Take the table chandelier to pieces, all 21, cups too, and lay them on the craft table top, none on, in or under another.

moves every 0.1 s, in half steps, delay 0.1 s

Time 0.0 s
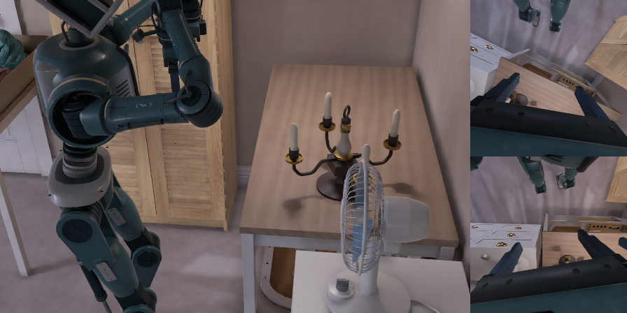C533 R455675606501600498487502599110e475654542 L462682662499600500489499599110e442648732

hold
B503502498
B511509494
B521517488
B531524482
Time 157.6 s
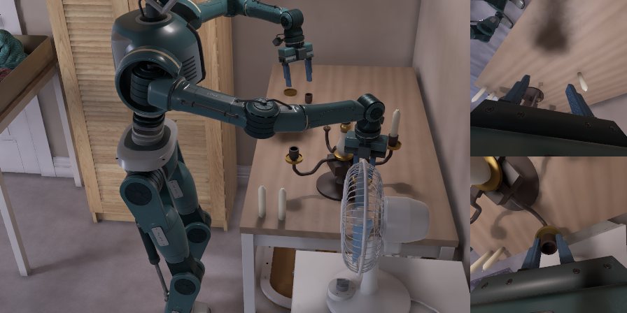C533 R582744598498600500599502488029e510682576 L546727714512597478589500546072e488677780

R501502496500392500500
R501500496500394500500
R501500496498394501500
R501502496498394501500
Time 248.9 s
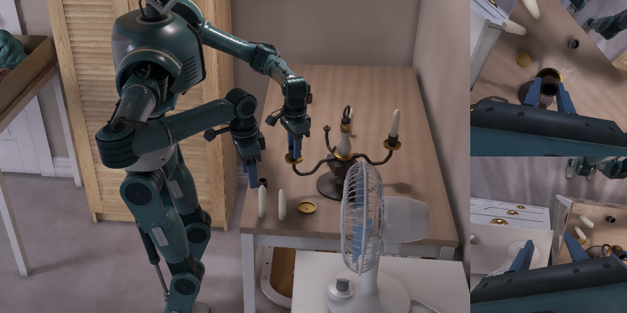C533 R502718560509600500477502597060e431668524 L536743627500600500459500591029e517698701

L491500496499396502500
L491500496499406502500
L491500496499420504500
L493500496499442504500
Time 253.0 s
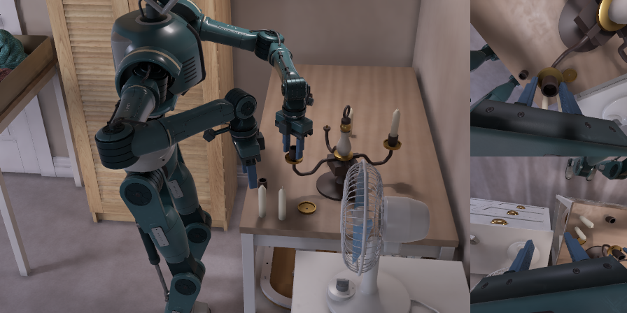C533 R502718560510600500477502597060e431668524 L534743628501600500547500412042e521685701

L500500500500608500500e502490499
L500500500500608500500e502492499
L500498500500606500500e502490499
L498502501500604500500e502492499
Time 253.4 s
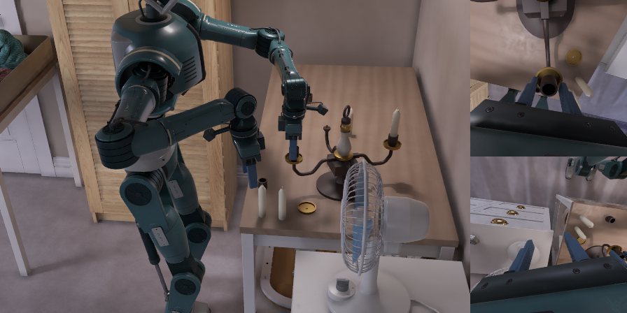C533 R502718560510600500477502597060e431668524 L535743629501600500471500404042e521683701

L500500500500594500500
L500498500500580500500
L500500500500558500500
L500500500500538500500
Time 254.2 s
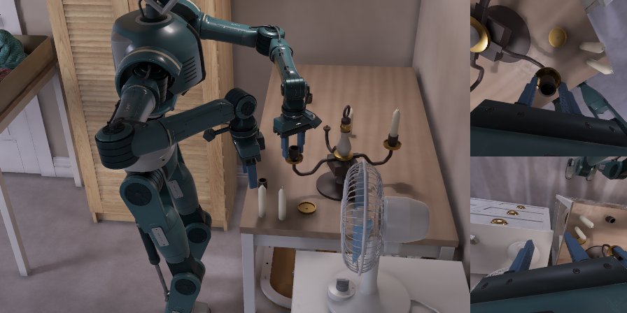C533 R502718560510600500477502597060e431668524 L535743628500600499413500451042e521682701

hold
L500500500500500500496
L500500500500500500496
hold
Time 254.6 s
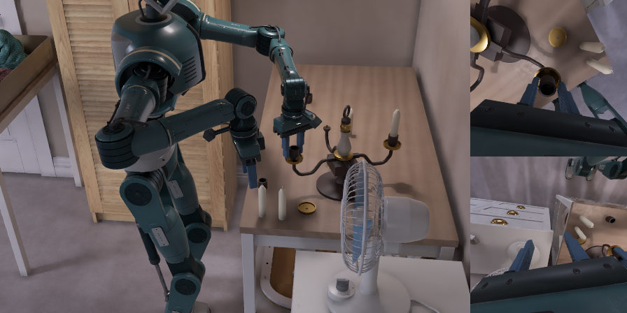C533 R502718560510600500477502597060e431668524 L536743628500600499413500451034e521682701

L498500501498500501496
hold
L496500499501500502496
hold
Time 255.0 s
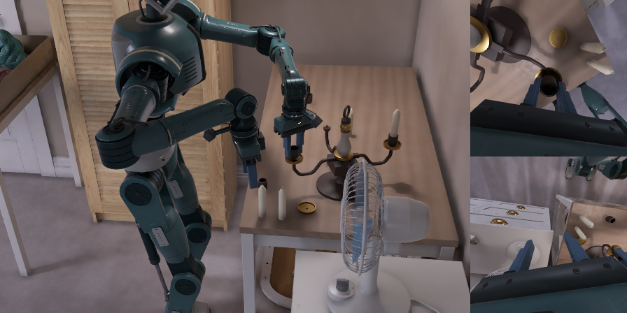C533 R502718560509600500477502597060e431668524 L536743629501600499413500451030e521682702

L495500497501500502496
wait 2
L495496497
L495494497
hold
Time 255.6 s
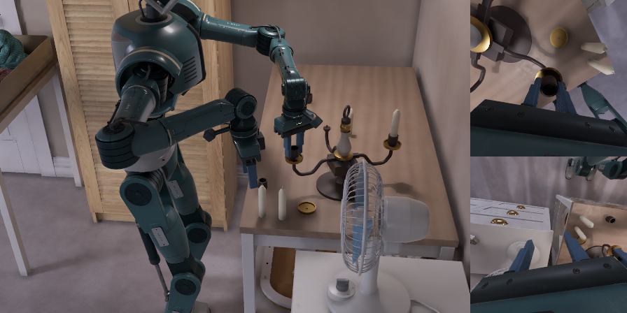C533 R502718560509600500477502597060e431668524 L536743629500600500413500451030e521682701

L495496497498500501500
hold
hold
L495496497498484501500
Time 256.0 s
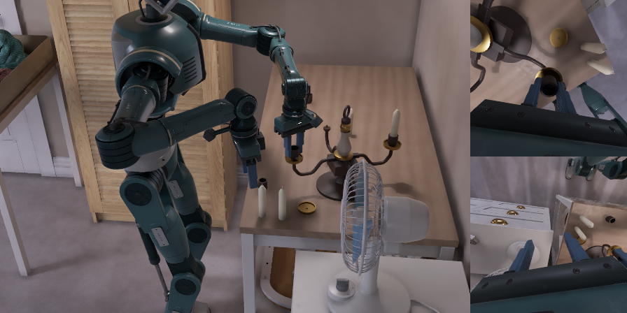C533 R502718560509600500477502597060e431668524 L536743629501600499413500451030e521682702

L495494497498464501500
L495494497501438502500
L495494497501416502500e499500498
L495496497500402500500
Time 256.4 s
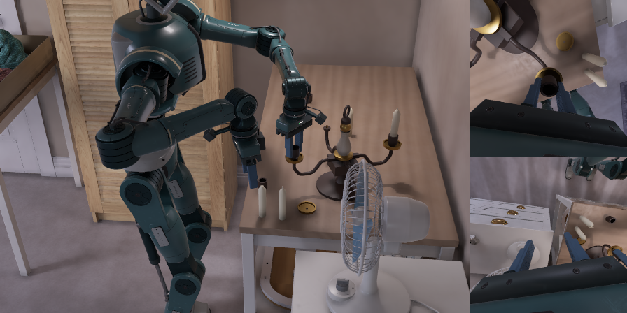C533 R502718560509600500477502597060e431668524 L536743629500600500441500419030e521683701

L496496499500396500500
L496496499500392500500
L498496499500392500500
L498498499500392500500e498504501
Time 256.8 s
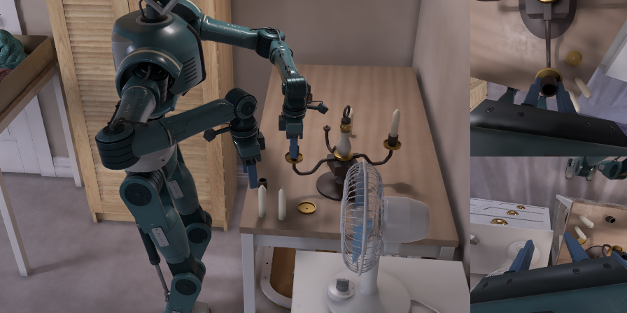C533 R502718560510600500477502597060e431668524 L535743629501600500514500401030e521685701

L498498499500392500500e498502501
L496498499500392500500
L496498499500394500500
L496498499499392502500
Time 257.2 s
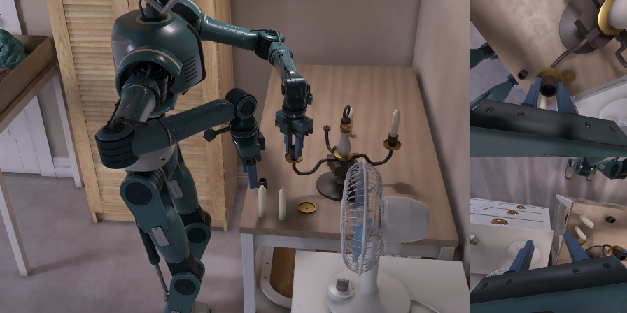C533 R502718560509600500477502597060e431668524 L535743628502600501579499439030e520687701

L496496499499392502500
L496496499501392502500e498508499
L495498497501394502500e497506497
L493498498499394502500e498510499
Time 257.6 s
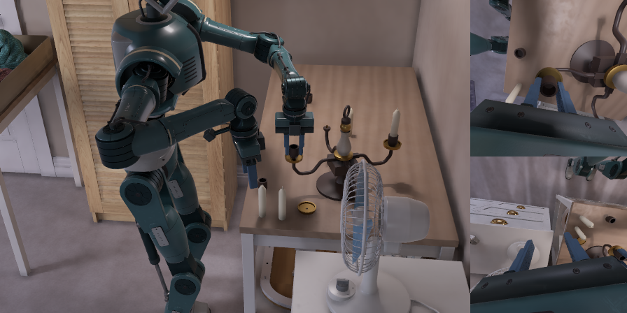C533 R502718560509600500477502597060e431668524 L535743628502600501600498504030e520689702

L493498498499394502500
L494498500499392502500
L492498500499394502500
L491498498499394502500
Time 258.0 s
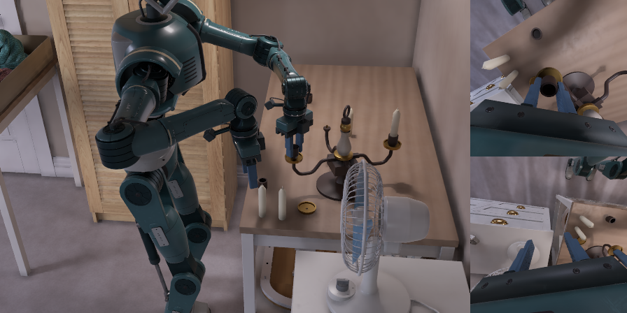C533 R502718560509600500477502597060e431668524 L535743627501600501561499579030e519692701

L491498498499392504500e495514495
L493498498499392502500
L496500499501392502506
L500502500500394500500
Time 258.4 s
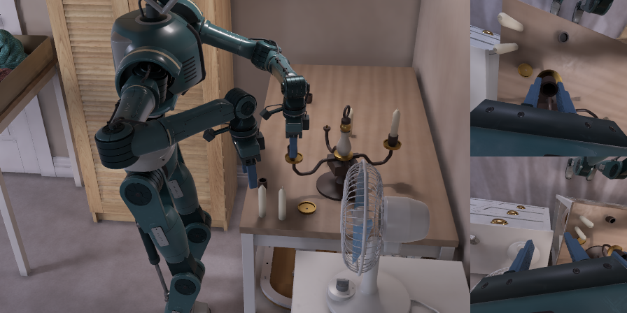C533 R502718560510600500477502597060e431668524 L535743627499600501487499599029e517696701

L500500500500394500500
L500500500500394500500e493516498
L500500500500396500500e493514496
L501500502500406500500e493514496
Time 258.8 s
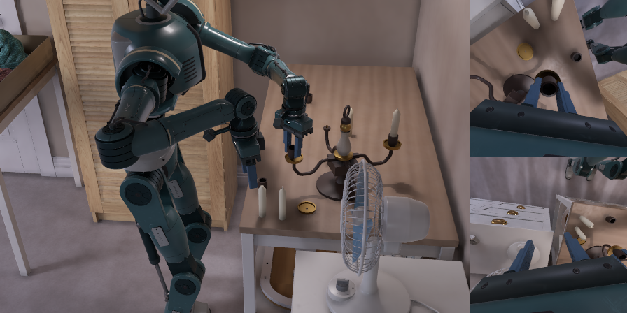C533 R502718560510600500477502597060e431668524 L535743627499600500427499569029e516699700

L500500500500420500500
L500500500500442500500
L500500500500462500500
L500500500500482500500
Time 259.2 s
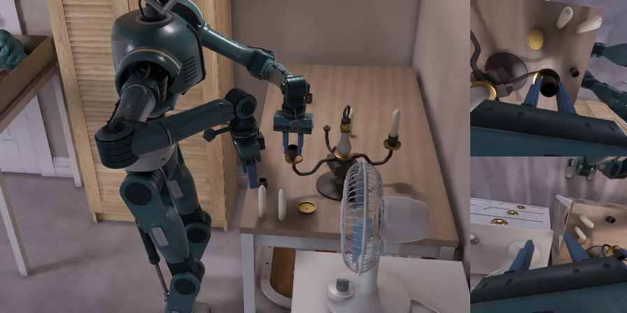C533 R502718560510600500477502597060e431668524 L536742628499600499402499520029e514702699

hold
hold
L500490500
L500480500
L500474500
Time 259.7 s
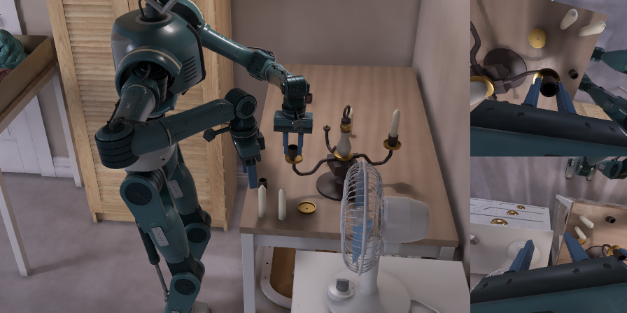C533 R502718560510600500477502597060e431668524 L536741628499600499402499519029e514702699

L500476500
hold
L500494500
hold
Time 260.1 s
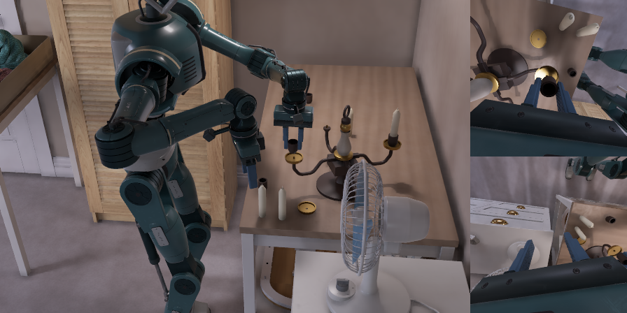C533 R502718560510600500477502597060e431668524 L536738628499600499402499519029e515701698

hold
L503500510500502500500
L503500520500504500500
L505500532500508500500
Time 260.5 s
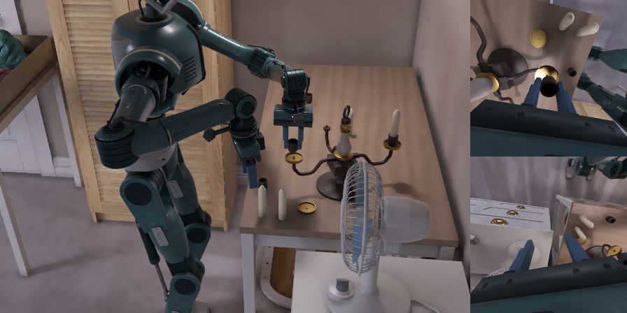C533 R502718560510600500477502597060e431668524 L536737628499600499402499519029e515701699

L505500542500512500500
L506500552500514500500
L509498562500516500500e509496562
L510498574500520500500e513480577
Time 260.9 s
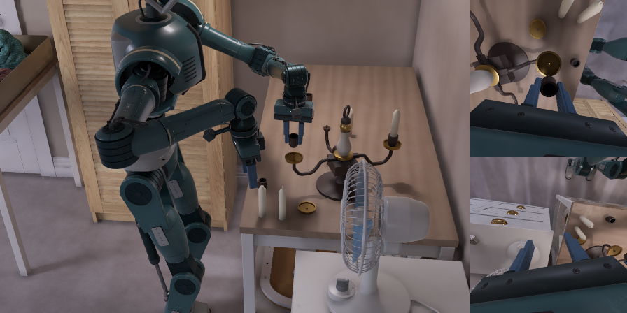C533 R502718560510600500477502597060e431668524 L537737639499600499404500528029e516702711

L511500586500522500500e510478589
L511500594502524501500e503476595
L513500600502526501500e495472597
L512498598500528500500e487476595
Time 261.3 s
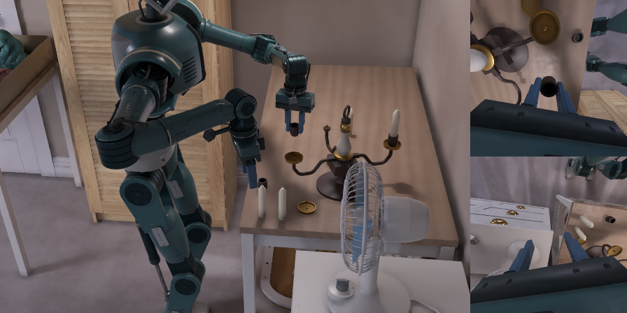C533 R502718560510600500477502597060e431668524 L540737657500600500410500544029e517696731

L512500598500528500500
L517506599501526502500
L523510598501524502500
L528518594500524500500
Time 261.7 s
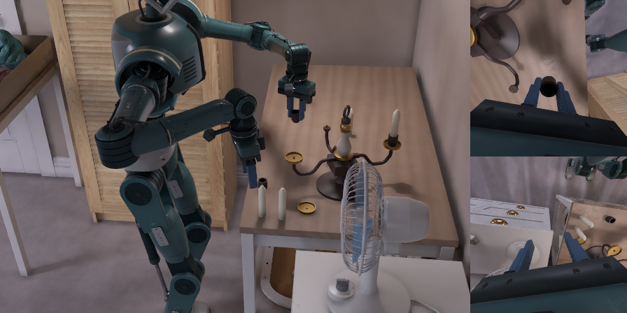C533 R502718560510600500477502597060e431668524 L543738678499600499421499561029e511694749

L531524589500522500500
L534526592502520499500
L535524596502522499500
L535526596500522500500e470486548
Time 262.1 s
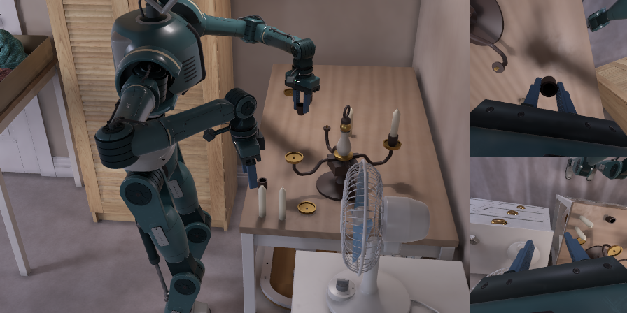C533 R502718560510600500477502597060e431668524 L548743695499600500430499572029e506694758

L536528594500522500500e471494539
L537526591500522500506e473500530
L536528592502522499500
L536528592501522498500
